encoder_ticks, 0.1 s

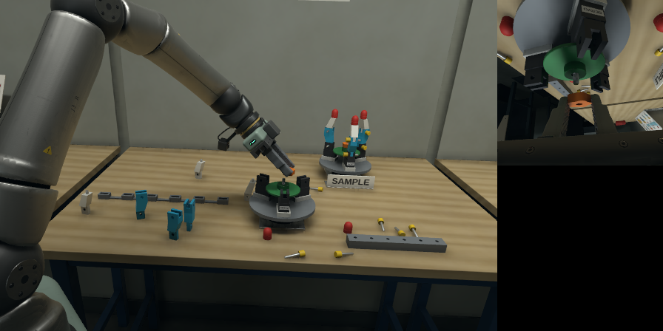R joints -30 30 -16 96 -48 50 -77, 640 39 138, 41 -58 -70, 82 58 1, 29. Torso joints 461. Base. Camera 19 -498 465, 63 68 -37, 74 -67 3
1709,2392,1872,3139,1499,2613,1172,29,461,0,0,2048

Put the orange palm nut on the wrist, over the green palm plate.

1698,2394,1873,3143,1501,2629,1187,1,461,0,0,2048
